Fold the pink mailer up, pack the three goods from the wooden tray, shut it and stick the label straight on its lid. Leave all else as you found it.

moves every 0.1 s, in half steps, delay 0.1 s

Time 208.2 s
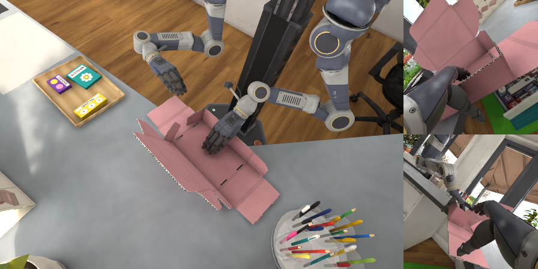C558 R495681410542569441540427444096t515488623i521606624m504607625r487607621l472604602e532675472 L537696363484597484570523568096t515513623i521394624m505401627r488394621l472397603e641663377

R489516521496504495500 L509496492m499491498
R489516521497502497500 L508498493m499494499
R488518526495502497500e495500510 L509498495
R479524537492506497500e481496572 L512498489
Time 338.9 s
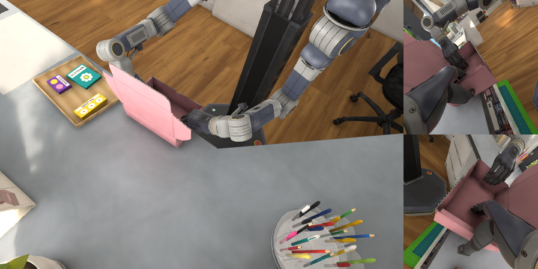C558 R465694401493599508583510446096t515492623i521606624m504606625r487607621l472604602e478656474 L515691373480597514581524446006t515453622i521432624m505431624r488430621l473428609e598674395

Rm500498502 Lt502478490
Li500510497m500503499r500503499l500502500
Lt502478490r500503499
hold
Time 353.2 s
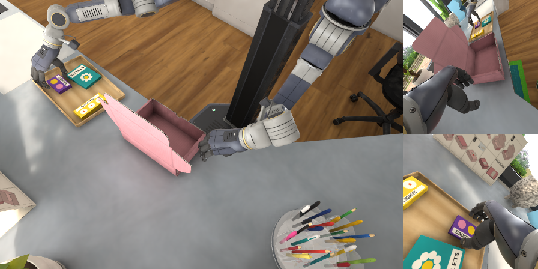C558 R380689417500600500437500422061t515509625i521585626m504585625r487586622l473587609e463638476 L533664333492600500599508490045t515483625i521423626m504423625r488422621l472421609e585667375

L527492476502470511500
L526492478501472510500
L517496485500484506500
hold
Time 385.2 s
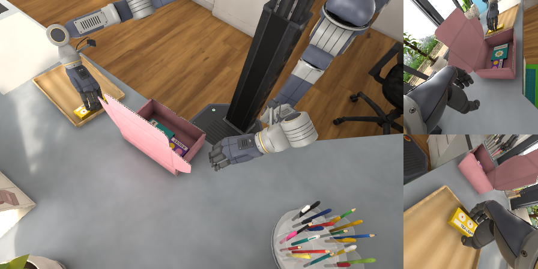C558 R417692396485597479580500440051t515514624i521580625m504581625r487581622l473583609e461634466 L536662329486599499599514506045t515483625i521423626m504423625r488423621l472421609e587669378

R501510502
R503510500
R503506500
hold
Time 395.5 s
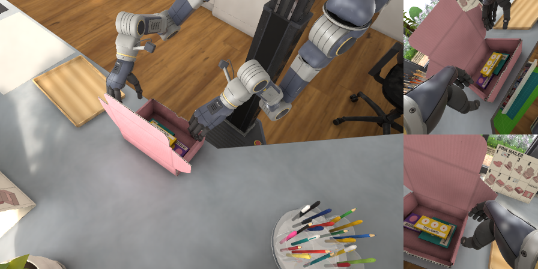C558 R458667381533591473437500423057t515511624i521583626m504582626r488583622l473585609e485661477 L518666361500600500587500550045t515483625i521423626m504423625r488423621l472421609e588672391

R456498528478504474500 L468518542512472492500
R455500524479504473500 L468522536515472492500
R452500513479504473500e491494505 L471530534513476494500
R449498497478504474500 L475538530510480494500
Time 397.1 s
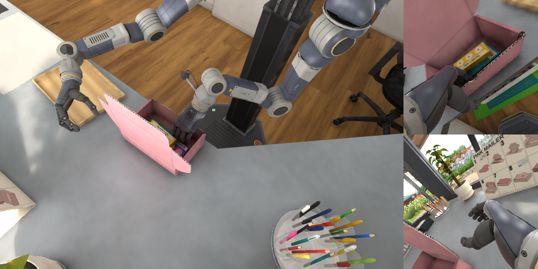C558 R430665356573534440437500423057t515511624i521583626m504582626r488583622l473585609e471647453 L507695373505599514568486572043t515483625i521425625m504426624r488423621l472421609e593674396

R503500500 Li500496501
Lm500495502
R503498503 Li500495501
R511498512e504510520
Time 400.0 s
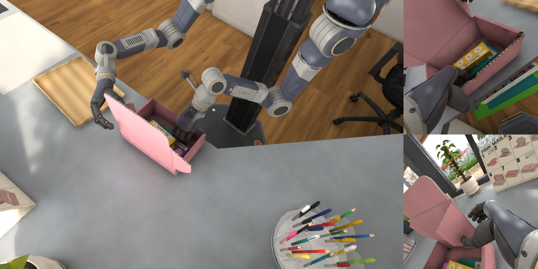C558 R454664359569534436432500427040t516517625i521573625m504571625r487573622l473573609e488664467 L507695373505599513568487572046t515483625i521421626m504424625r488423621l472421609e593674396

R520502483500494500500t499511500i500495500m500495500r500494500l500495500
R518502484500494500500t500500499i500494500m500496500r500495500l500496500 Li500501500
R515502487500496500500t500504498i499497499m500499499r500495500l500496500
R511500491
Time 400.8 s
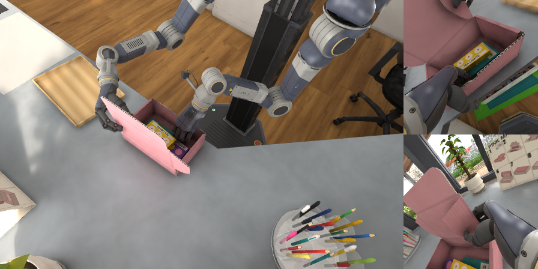C558 R457665356571534439435500424021t515527623i521563625m504562624r487560622l473562609e488664465 L507695373505599513568487572046t515483625i521422625m504423625r488423621l472421609e593674396

Rt501507499i499496499m500498500r500498499 Li500502500m500488503
Rt501508499i499496499m500498500 Li500503500
Rt501509498i500495499m500498499l499499500
Rt501509498i500494499m500497499l499498500
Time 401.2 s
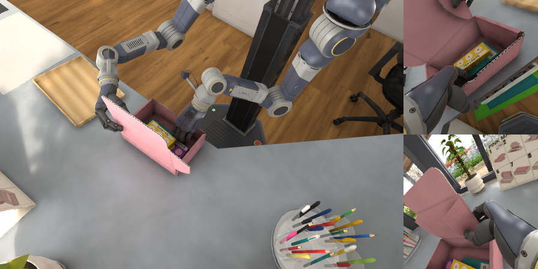C558 R457665356571534439435499424015t515530623i521561624m504560624r487559622l472560609e488664465 L507695373505599513568487572045t515483625i521423625m504423625r488423621l472421609e593674396

Rt500510498i500493499m500496500r500498499
Rt500510498m500496500r500498499l500498500
Rt500506499r500499500l500498500 Li500499500m499488503
Rt500502500i500497500l500497500
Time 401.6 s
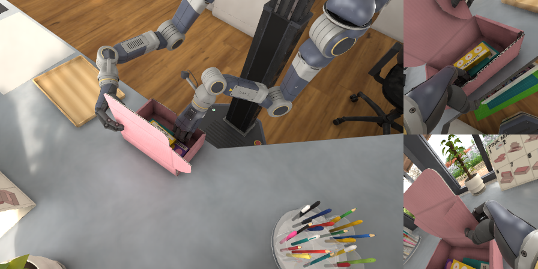C558 R457665356571534439435499424008t515534623i521558624m504558624r487558621l472558609e488664465 L507695373506599513568487572044t515483625i521424625m504423625r488423621l472421609e592674396

R503500500t500499500i500498500
Ri500499500m500499500
Rt500501500i500500499m500499500l501500500
Rt500501500i500501500m500501500r500501500l500502500 Lm500487504
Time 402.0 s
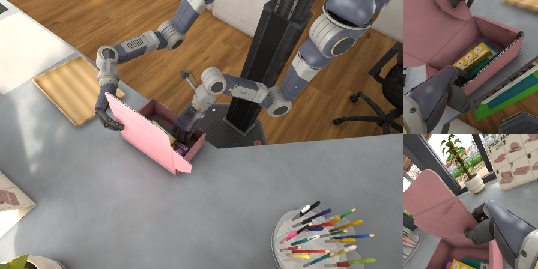C558 R457665356571534439435499424011t515532623i521558625m504558625r487558621l472557609e488664465 L507695373506599513568487572045t515483625i521424625m504423625r488423621l472421609e592674396

Rt500499500i500502500m500503500r500503500l500502500
Rt500498500i500504500m500504500r500504500l499505500
Rt500496500i500506500m500506500r500506500l500506500
Rt500485500i500515500m500515500r500512500l500514500
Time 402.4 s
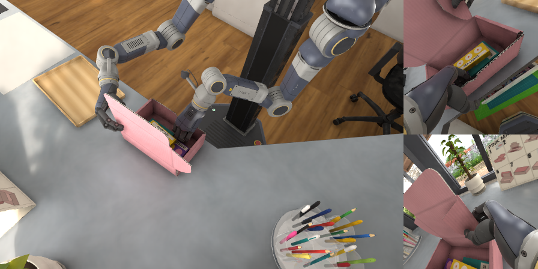C558 R457665356571534439435500424018t515530623i521562625m504562625r487562621l472562609e488664465 L507695373506599513568487572045t515483625i521424625m504423625r488423621l472421609e592674396

Rt501480500i500516500m500516500r500516500l499514501
Rt501481500i500512500r500513500l500513500
Rt501486499l501509499
Rt501492500
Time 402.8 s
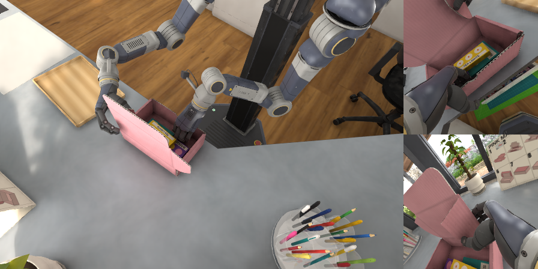C558 R458665356571534439435500424056t515506623i521578625m504578625r487578621l472579609e488664465 L507695373506599513568487572045t515483625i521424625m504423625r488423621l472421609e592674396

Rt501497500r500501500
Rt500501501
Rt500504501
Rt500505501
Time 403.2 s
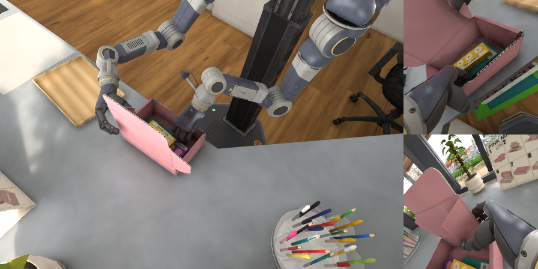C558 R458665356571534439435500424058t515505624i521578625m504578625r487579621l473581609e488664465 L507695373506599513568487572045t515483625i521424625m504423625r488423621l472421609e592674396

Rt500506500
Rt500507500
Rt500507500
Rt500506500
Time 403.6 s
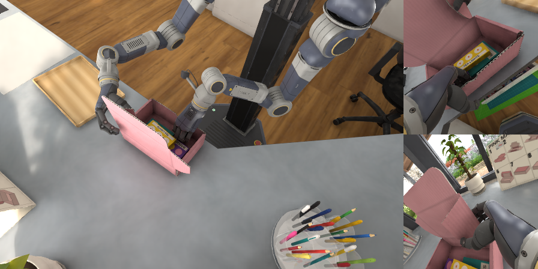C558 R458665356571534439435500424053t515510624i521578625m504578625r487579621l473581609e488664465 L507695373506599513568487572045t515483625i521424625m504423625r488423621l472421609e592674396

Rt500506500 Lm500487503
R498500501
R494498505
R488498513t499503500
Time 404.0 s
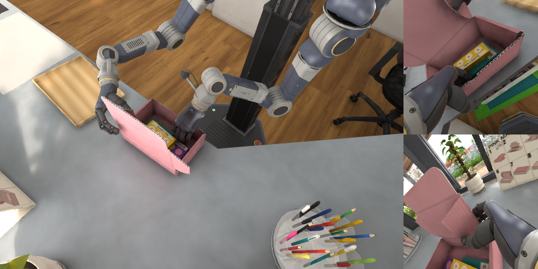C558 R457665357571534439435500424049t515514624i521578625m504578625r487579621l473581609e488664465 L507695373506599513568487572045t515483625i521424625m504423625r488423621l472421609e592674396

R479500521
R473500527
R467500532
R464500535t500499500
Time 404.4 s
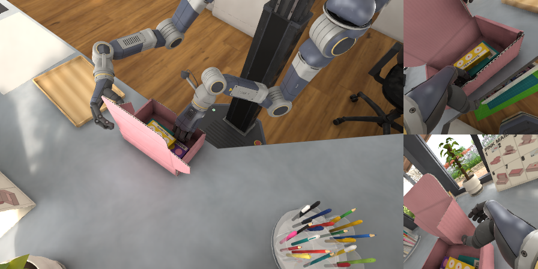C558 R451665363571534439435499424047t515516624i521578625m504578625r487579621l473581609e487663466 L507695373506599513568487572045t515483625i521424625m504423625r488423621l472421609e592674396

R466500538
R472498535t500499500e486492515 Lm499487503
R485498519
R497498505
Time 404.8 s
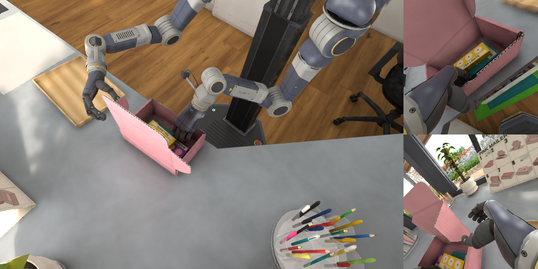C558 R444665370571534439435499424048t515515624i521578625m504578625r487579621l473581609e484662469 L507695373506599513568487572045t515483625i521424625m504423625r488423621l472421609e592674396

hold
R502500499 Lm500487503
hold
R504500505501500502500 L506510500t500505500i500495500m500482502r500495500l500495500
R520498525512498511500 L506492500i500494500m500480502
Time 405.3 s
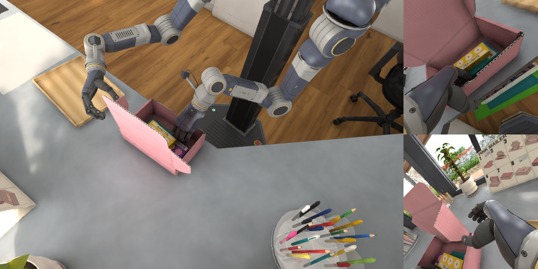C558 R445665371571536440435500424048t515515624i521578625m504578625r487579621l473581609e485662469 L507695374506599514568486572050t515485625i521421625m504420626r488420621l472418609e592674396

R535498546520494520500 L504468502t500505500m500480501l500496500
R540496558523494523500 L504446502m500487500
R542494559524494524500 L507428499m500507499
R548492554524492524500 L509418495m500513499
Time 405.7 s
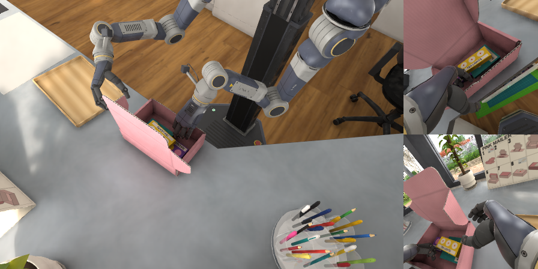C558 R452665382566555449438502422048t515515624i521578625m504578625r487579621l473581609e490665476 L508684373507599514568485572063t515489625i521418625m504404627r488418621l472416609e587672394

R551494543524492524500 L514420485501500502500m500513499
R557498522524492524500e508502515 L529438464505494512500
R562498501524490524500 L543458446510490520500
R567498489522488526500 L550472442513490523500
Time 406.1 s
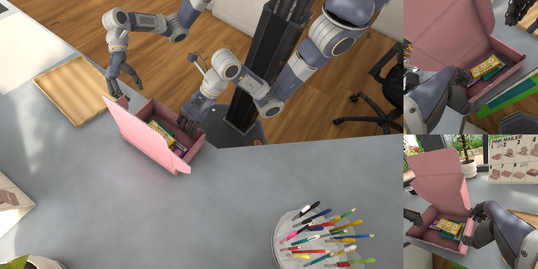C558 R464665388556575464441505419048t515515624i521578625m504578625r487579621l473581609e493666480 L513670366498598518566488574057t515489625i521418625m504417626r488418621l472416609e584671392

R571498483522488526500 L548478442511488525500
R569502485522490526500 L542486445511488525500
R568504486521492524500 L537494446512488526500
R569504485521490524500 L533498447514488528500
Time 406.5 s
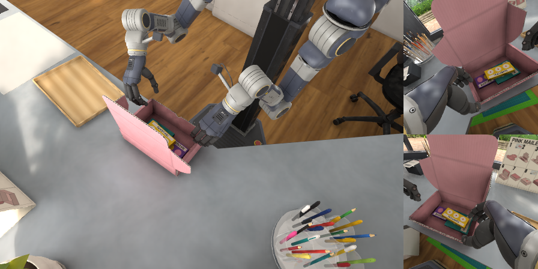C558 R478666385542589482446508416048t515515624i521578625m504578625r487579621l473581609e490665476 L521667354477594526561493579056t515489625i521418625m504417626r488418621l472416609e592673393

R569504482521490524500e462480469 L530500449514490528500
R569508479520490523500 L529500451514490528500
R571512478518490521500 L527500452515488529500
R576514471516492518500 L526502453515488529500
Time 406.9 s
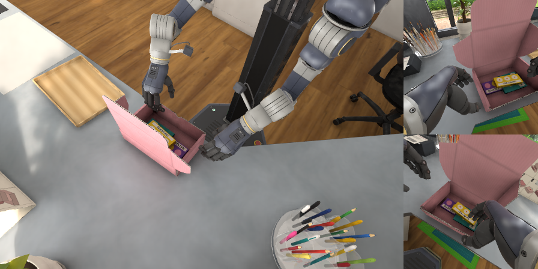C558 R493669381526597499451512414048t515515624i521578625m504578625r487579621l473581609e483661468 L526666343455583534555496583056t515489625i521418625m504417626r488418621l472416609e598675395

R576518462515492517500 L523504450514490528500
R573524462513492515500 L514502443515490526500
R562532467511492512500e499484445 L503502436517492528500
R540548478507496508500 L487504431515494529500
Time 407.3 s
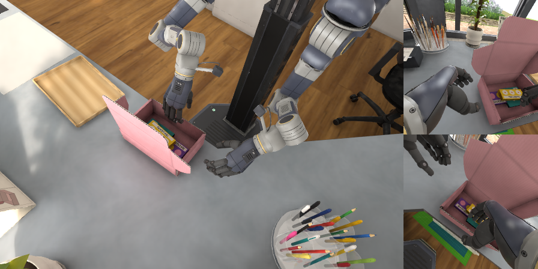C558 R509675373514598511455516412048t515515624i521578625m504578625r487579621l473581609e481657453 L528666328434564540550498587056t515489625i521418625m504417626r488418621l472416609e597674394

R522566491501498504500 L476506428514494528500
R511578501 L471504427514496525500
R502576506500500500500e523526538 L466504428514496525500
R500556506 L456502432511496522500
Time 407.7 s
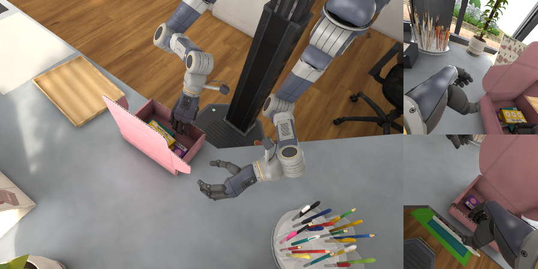C558 R511692373512598512455516412048t515515624i521578625m504578625r487579621l473581609e487662458 L520667312422544544548497588056t515489625i521418625m504417626r488418621l472416609e589671385

R497532503 L449500436509498516500
R498518501 L441498448506500513500e455472455
R500512500 L437498468505502509500
R501512502m500501501 L436498500501504504500
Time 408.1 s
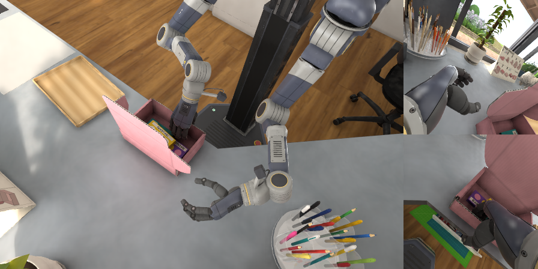C558 R510695372512599511455515412046t515515624i521577625m504576624r487579621l473581609e488664460 L507666302419534547549497587056t515489625i521418625m504417626r488418621l472416609e580666374

R503514503i500501501m500503502 L442498522500506500500
Ri500502501 L466500519
Ri500503501m501505502 L490500506
Ri500504501 L500500503500500500500
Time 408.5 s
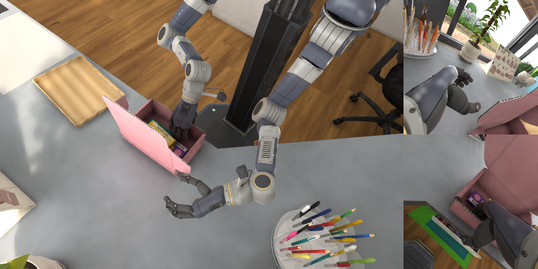C558 R510695372512599510455514412045t515515624i521576625m504575624r487579621l473581609e489664461 L501666305420535549551497586056t515489625i521418625m504417626r488418621l472416609e578665374

Rm501506502
Ri500505501m501507502
L504498510498500501500
Ri500505501m500508502 L507496517497500503500
Ri500506501 L509498519497502503500
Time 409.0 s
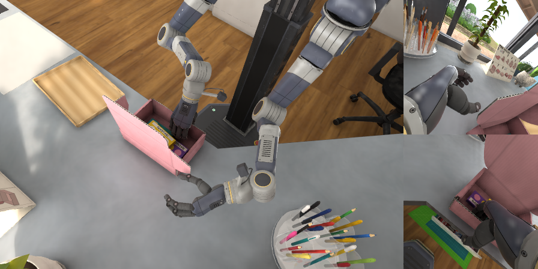C558 R510695372512599510455514412046t515515624i521576625m504576624r487579621l473581609e489664461 L502666307420534549551499586056t515489625i521418625m504417626r488418621l472416609e579666376

Rm500509503 L509498519
Ri500506501 L511500522498500501500
Ri500507501 L514500525500498500500
Rm500510503 L515498526500498500500
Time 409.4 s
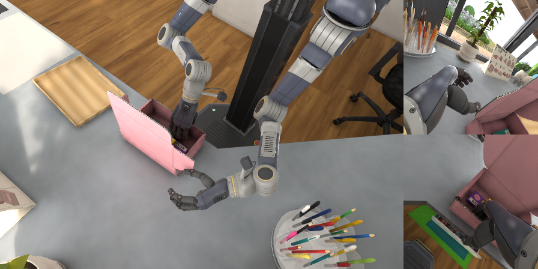C558 R510695372511599510455514412046t515515624i521577626m504576625r487579621l473581609e489664461 L504666312419534548551500586055t515488625i521418625m504417626r488418621l472416609e582668381

L512496526500498500500
L505496527500496500500
Ri501508500m501510502 L498496531500496500500t502502499
Rm501511502 L495498531500496500500
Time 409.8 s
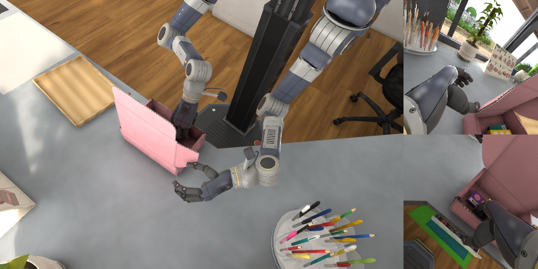C558 R510695372511599510455514412047t515515624i521577626m504577625r487579621l473581609e489664461 L506665318418534546549500587054t514486624i521418625m504417626r488418621l472416609e586671386

L494498529500496500500t502504500
L491498526500496500500t502504500
Ri500508500m500512503 L487500525500496500500t502505500
L484500524500496500500t502507500
